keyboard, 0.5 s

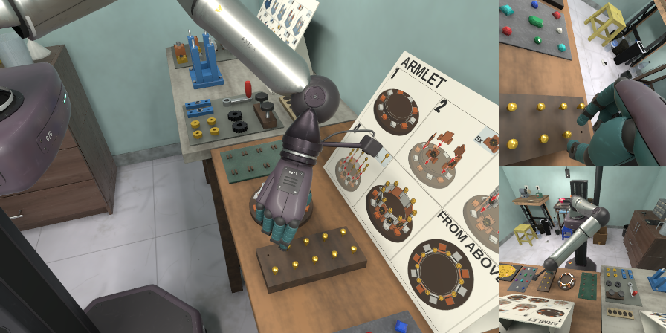R 34 469 365, -11 99 4, -37 0 -93, 11, tips 15 29 124, 16 65 126, 7 44 74, -10 40 66, -21 40 59. Base. Camera 525, -4 64 77, 100 7 0

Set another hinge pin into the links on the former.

> d1 f7 q1 x1
